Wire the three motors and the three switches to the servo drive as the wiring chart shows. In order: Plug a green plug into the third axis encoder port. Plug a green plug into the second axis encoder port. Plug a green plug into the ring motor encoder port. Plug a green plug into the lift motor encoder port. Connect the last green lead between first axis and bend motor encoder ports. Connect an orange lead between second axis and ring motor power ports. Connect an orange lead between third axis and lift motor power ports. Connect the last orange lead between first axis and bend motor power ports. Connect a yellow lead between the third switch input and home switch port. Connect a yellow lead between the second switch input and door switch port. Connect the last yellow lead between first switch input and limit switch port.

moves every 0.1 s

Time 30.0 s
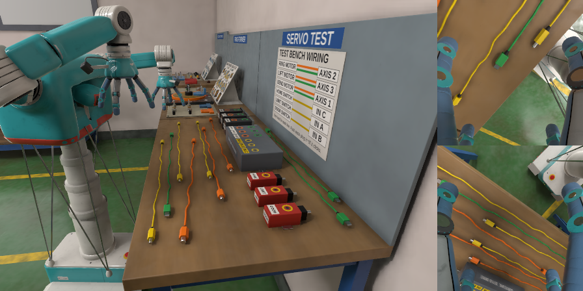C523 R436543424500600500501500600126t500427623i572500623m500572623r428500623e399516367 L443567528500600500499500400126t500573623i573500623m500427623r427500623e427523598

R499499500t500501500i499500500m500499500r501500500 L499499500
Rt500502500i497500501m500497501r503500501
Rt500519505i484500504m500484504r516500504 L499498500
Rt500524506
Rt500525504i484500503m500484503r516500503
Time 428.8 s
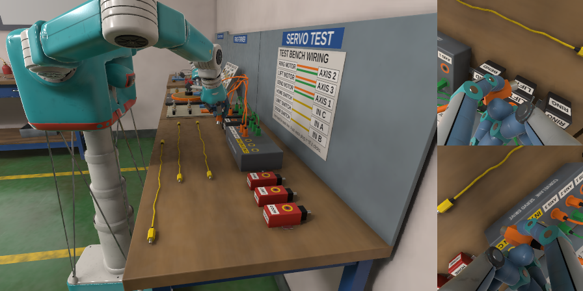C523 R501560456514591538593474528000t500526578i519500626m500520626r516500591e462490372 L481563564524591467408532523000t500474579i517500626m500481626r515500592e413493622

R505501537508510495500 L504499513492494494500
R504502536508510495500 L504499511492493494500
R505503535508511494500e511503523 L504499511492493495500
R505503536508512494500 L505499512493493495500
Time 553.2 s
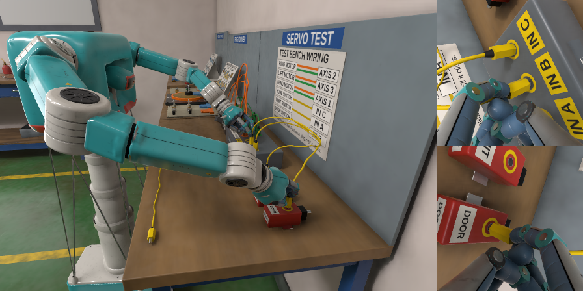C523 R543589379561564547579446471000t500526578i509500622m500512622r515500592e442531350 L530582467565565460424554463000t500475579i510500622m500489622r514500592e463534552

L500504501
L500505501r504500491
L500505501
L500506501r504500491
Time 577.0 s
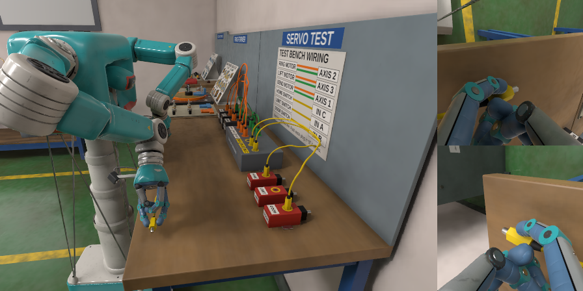C523 R464595365511576436561546564000t500526578i518500626m500519626r515500592e433519341 L438596510488581558420457542000t500474579i514500625m500479626r515500592e465516538

R505482502504502501500 L506483498496496499500
R507476503507504501500 L509476497494495498500
R510474503509505501500 L511474495491493497500
R512476502510507501500 L512476495490491497500
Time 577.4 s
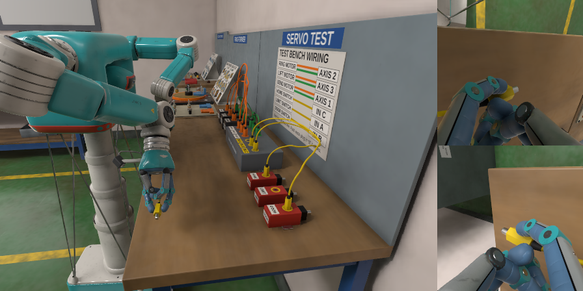C523 R468586366506583444564540565000t500526579i518500626m500519626r516500592e431512340 L443586508486587547415465539000t500474579i514500625m500479626r515500593e466509545

R513479502511508501500 L512479495489490497500
R512481501511508501500 L512482496489490497500
R510484501511509500500 L511485497490491497500
R510485501511509499500 L511487497490490497500
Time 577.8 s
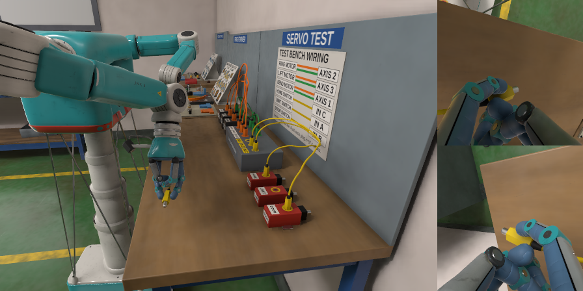C523 R473579367498591459573530562000t500526579i518500626m500519626r516500591e428506339 L448580506484594531408475531000t500474579i514500625m500479626r515500593e466504555

R511487501511509499500 L511488496490490496500
R511488500511509499500 L511489496490490495500
R512489500511509499500 L512490496490490495500
R513490501510509498500 L513490496491490494500
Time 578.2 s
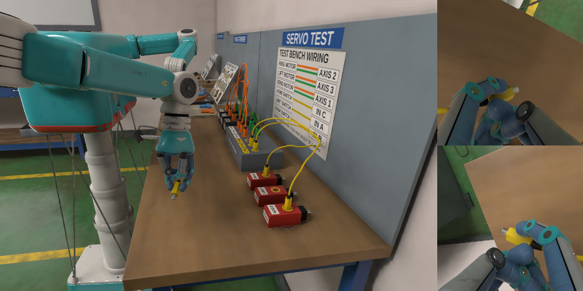C523 R477575368495596473580520556000t500526578i518500626m500519626r515500592e426503338 L453576504487598516403484521000t500474579i514500625m500479626r515500592e464501564

R514490502510509496500 L514489495492490493500
R514490501510508496500 L515489494492489493500
R514491501510508496500 L515489494492489492500
R514491502509509495500 L516489494493489492500
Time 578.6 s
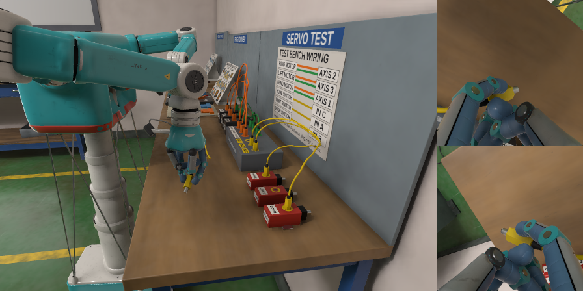C523 R485571369498599490589506546000t500526579i517500626m500519626r516500592e425502338 L461572501499600501400498503000t500474579i514500624m500479626r515500593e463499570

R514491503509509495500 L516489493494489492500e498492504
R515492504509509495500 L516489492494489492500
R516493504508509495500 L516490492494489492500
R517493505508509496500 L517491493494489492500
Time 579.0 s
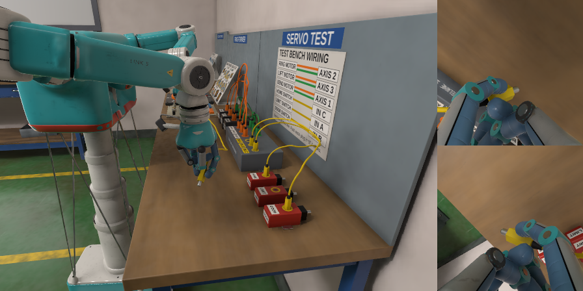C523 R492569371505600503594495533000t500526578i517500625m500519626r515500592e425501338 L469568498511599493401510486000t500474579i514500624m500479626r515500592e462496571

R517492506509509496500 L518491493494489492500
R516493506509509495500 L518491492494489492500
R516494506508509495500 L519491491494489492500
R518494506508508495500 L519492491494489492500
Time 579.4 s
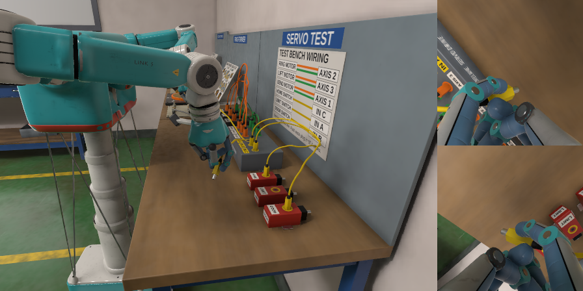C523 R500566374512598515597485519000t500526579i517500625m500519626r516500592e427502339 L478565494524596487407519468000t500474579i514500624m500479626r515500593e462496571

R519494506509508494500 L520494491494489491500e501498495
R518496506510508494500 L521495491494490490500
R518497507510507494500 L523496490494490490500
R519497508510506493500e505503502 L524497489494491490500
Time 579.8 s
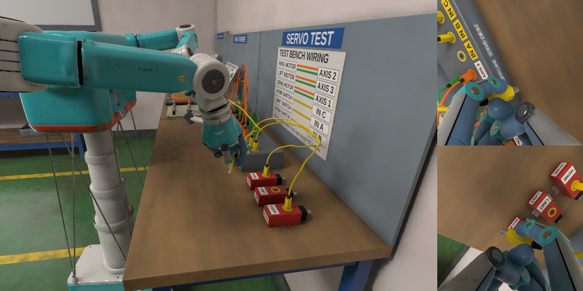C523 R509565377523593527597475505000t500526579i517500625m500519626r516500591e428505339 L488563490540590484417528452000t500474579i514500624m500479626r515500593e463496569

R520500510509506492500 L525499488495491489500
R520502512509506491500 L525501488496491488500
R519504513509506491500 L524502487496492488500
R519506513509506491500 L523502486497492488500e504507479
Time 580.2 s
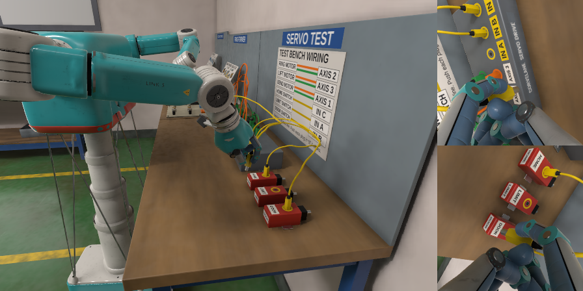C523 R519567383538585537592463491000t500526578i517500625m500519626r515500592e431508340 L500564484557581485430538440000t500474579i514500624m500479626r515500592e465501563

R519508515508505491500 L524503487498491487500
R520509516507505490500 L527505486499491487500
R522512517507505491500 L529508487499492489500
R524516518507504492500 L530509489499493490500
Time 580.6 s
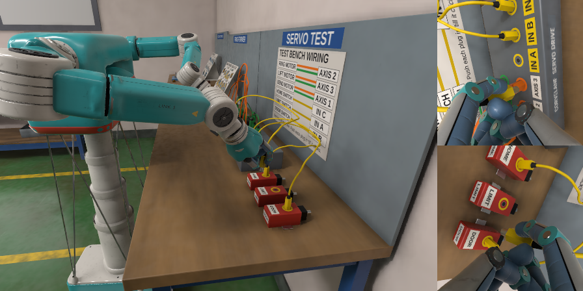C523 R528573391551575543586453480000t500526579i517500625m500518626r516500592e434515342 L513567479572569492446548431000t500474579i514500624m500479626r515500593e466506552

R525520516505503493500 L530513491499494491500e500516478
R523523513504501495500 L529519493499495493500
R518525510503500496500 L524522497500497495500
R512526507 L516524500
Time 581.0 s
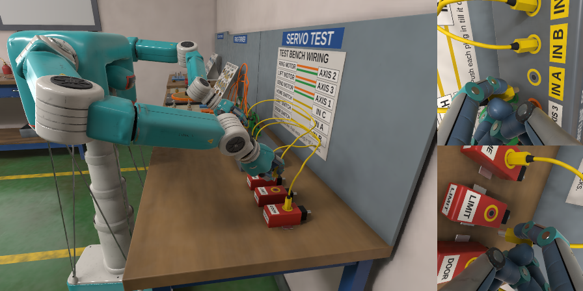C523 R538584396556569546582449476000t500526578i515500625m500517625r515500592e441526348 L525577477578563497455553428000t500474579i514500624m500479626r515500592e466515544

R507521504 L510520500
R503516502t500498506 L505516501
R500510501i494501498 L501510500e499505497
Ri494501498
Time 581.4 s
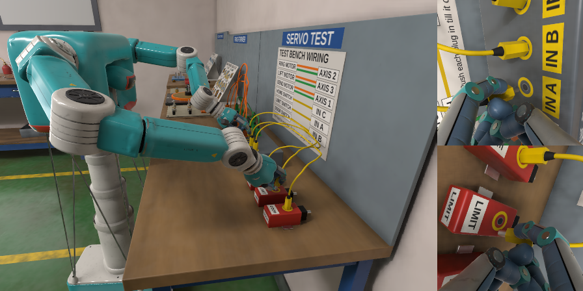C523 R540591397557568546582448476000t500526579i515500625m500517625r516500592e443532351 L528583477578562497455553428000t500474579i514500624m500479626r515500593e465520541

Ri494501498
L499498501
hold
hold
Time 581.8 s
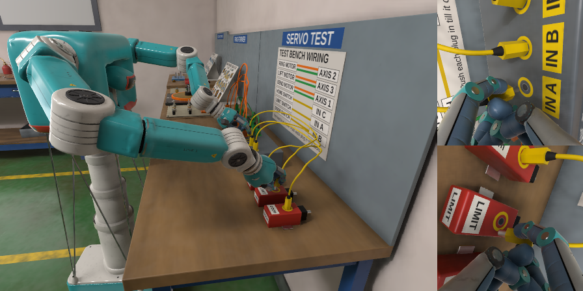C523 R540591397557568546582448476000t500526579i515500625m500517625r516500591e443532351 L528583477578562497455553428000t500474579i514500624m500479626r515500593e465520541

hold
hold
hold
hold
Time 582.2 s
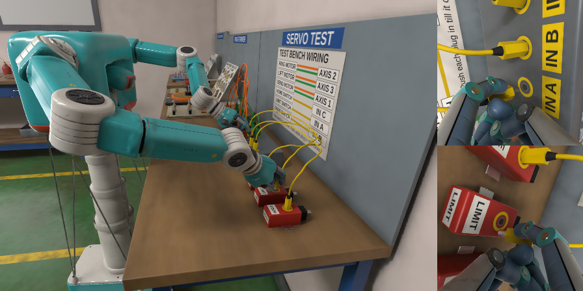C523 R540591397557568546582448476000t500526578i515500625m500517625r515500592e443532351 L528583477578562497455553428000t500474579i514500624m500479626r515500592e465520541

hold
hold
hold
hold
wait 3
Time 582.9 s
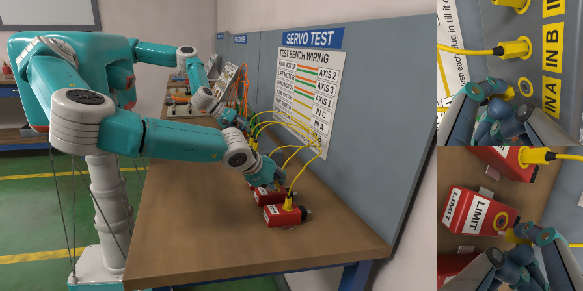C523 R540591397557568546582448476000t500526578i515500625m500517625r516500592e443532351 L528583477578562497455553428000t500474579i514500624m500479626r515500593e465520541

Ri487500494m500489496
Ri486500493m500486493
hold
Ri488500494
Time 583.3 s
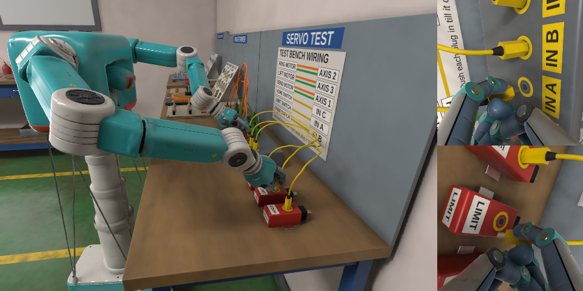C523 R540591397557568546582448476000t500526578i514500625m500517625r516500592e443532351 L528583477578562497455553428000t500474579i514500624m500479626r515500593e465520541

hold
Rm500485493
hold
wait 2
R499499501502500498500 L499498500499500499500
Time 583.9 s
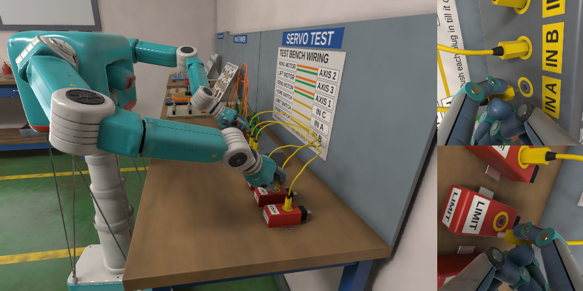C523 R540591397557568546582448476000t500526578i514500625m500517625r516500592e443532351 L528583477578562496455553428000t500474579i514500624m500479626r515500593e465520541

R499499502504500496500 L499499500
R498500503506500495500 L498500501500500499500
R498500503508500494500 L499500501499500498500
R498501502508500493500 L499501501499500498500
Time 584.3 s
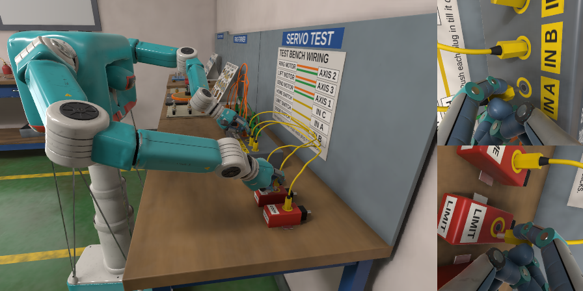C523 R539591398562558552578445470000t500526578i514500625m500517625r516500592e440537351 L528584477579561496456552427000t500474579i514500624m500479626r515500593e465521542

R498501502508500492500 L498501501499500498500
R498501503508500493500 L498501500499500498500
R498501502507500494500 L499501500499500498500e499508502
R499500501505500495500 L499500500e499510503
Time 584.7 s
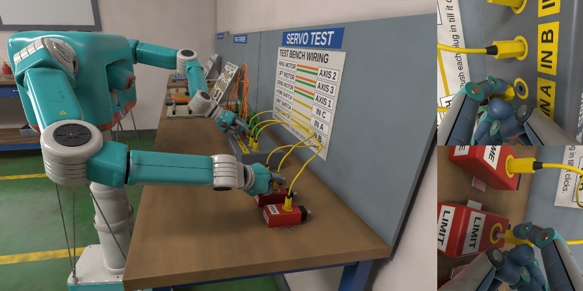C523 R539592399567546558572441464000t500526578i514500625m500517625r516500591e436547352 L527586477581558495457553427000t500474579i514500624m500479626r515500593e465523543

R499499501504500496500 L499499501500500499500
hold
hold
hold
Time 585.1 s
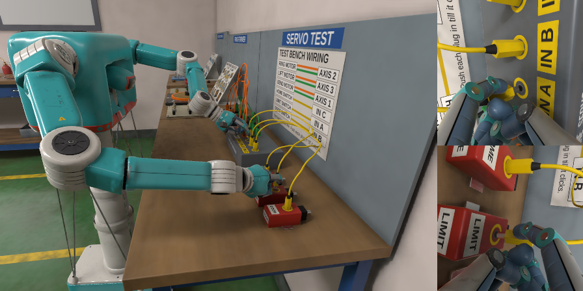C523 R539593400568543559571440462000t500526578i514500625m500517625r515500592e434551353 L527586477581558495458553427000t500474579i514500624m500479626r515500592e465525543

hold
hold
R499498500
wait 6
R500498500
hold
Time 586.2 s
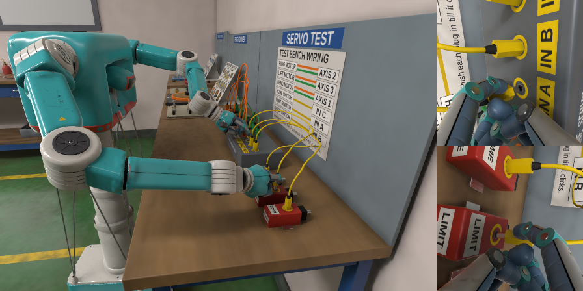C523 R539593400568543559571440462000t500526578i514500625m500517625r515500592e434551353 L527586477581558495458553427000t500474579i514500624m500479626r515500592e465525543

R500499500
hold
hold
R499499500
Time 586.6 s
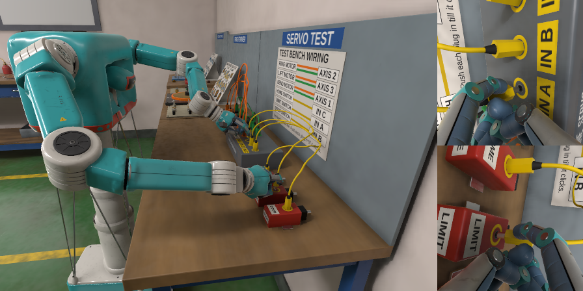C523 R539593400568543559571440462000t500526578i514500625m500517625r516500592e434551354 L527586477581558495458553427000t500474579i514500624m500479626r515500593e465525543

hold
R499499499
R499499499
R499500500
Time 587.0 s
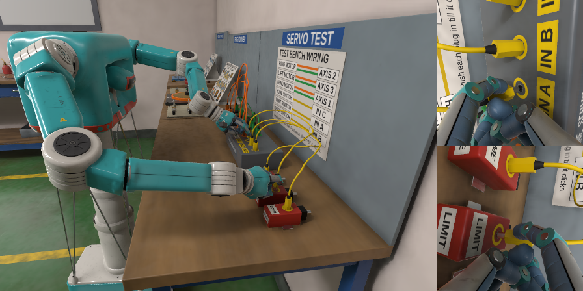C523 R539594399568543559571440462000t500526578i514500625m500517625r515500592e434552354 L527586477581558495458553427000t500474579i514500624m500479626r515500592e465525543

hold
R499499500
hold
R498500499
hold
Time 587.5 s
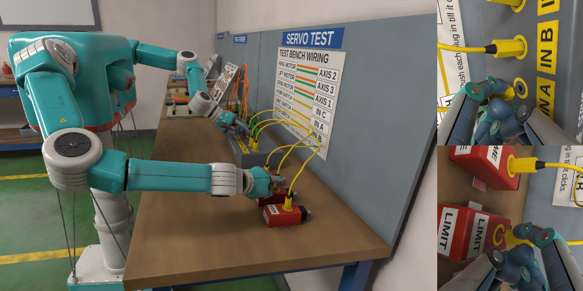C523 R539594399568543559571440462000t500526578i514500625m500517625r516500592e434552354 L527586477581558495458553427000t500474579i514500624m500479626r515500593e465525543

R498500499
hold
R498501500
hold
